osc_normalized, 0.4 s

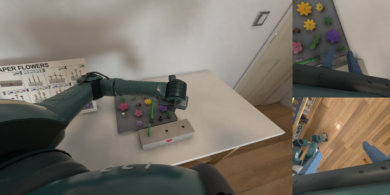R 230 -542 1149, 0 0 -100, 0 -100 0, 110. L 489 89 939, 49 9 -87, 18 -98 0, 32. Base. Head 26 44. Camera 103 36 1355, 65 31 -70, 44 -90 0

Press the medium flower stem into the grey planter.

[0.000, 0.000, 0.000, 0.000, 0.000, 0.000, -1.00, 0.007, 0.001, -0.010, 0.004, -0.004, 0.006, 0.41, 0.000, 0.000, 0.000, 0.000, 0.000]
